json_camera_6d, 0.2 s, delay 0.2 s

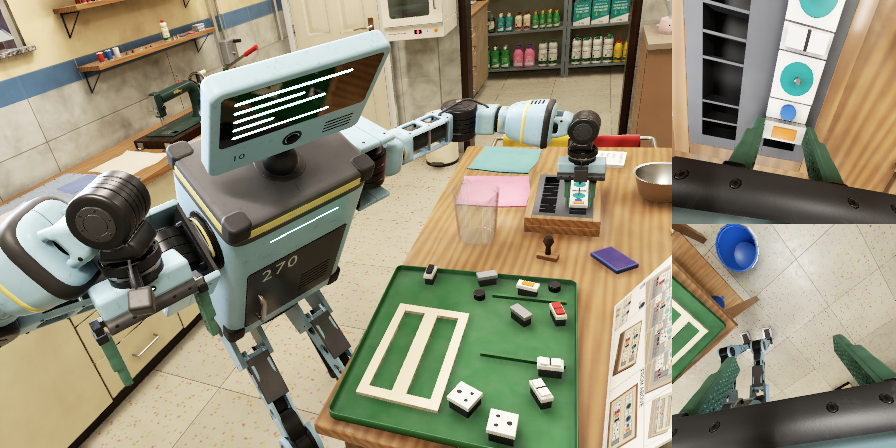R -218 164 656, 16 86 48, -77 41 -49, 110. L 648 -60 1338, 16 86 48, 90 7 -43, 44. Base. Camera 757, -16 -86 -48
{"right": {"position": [-0.218, 0.164, 0.656], "rotation": [0.617, 0.292, -0.731, -0.771, 0.411, -0.486], "gripper": 0.110}, "left": {"position": [0.648, -0.060, 1.338], "rotation": [0.408, -0.500, 0.764, 0.898, 0.072, -0.433], "gripper": 0.044}, "base": [0.000, 0.000, 0.000]}

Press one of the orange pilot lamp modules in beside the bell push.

{"right": {"position": [-0.218, 0.164, 0.656], "rotation": [0.617, 0.292, -0.731, -0.771, 0.410, -0.487], "gripper": 0.110}, "left": {"position": [0.651, -0.045, 1.346], "rotation": [0.409, -0.500, 0.763, 0.898, 0.073, -0.433], "gripper": 0.034}, "base": [0.000, 0.000, 0.000]}
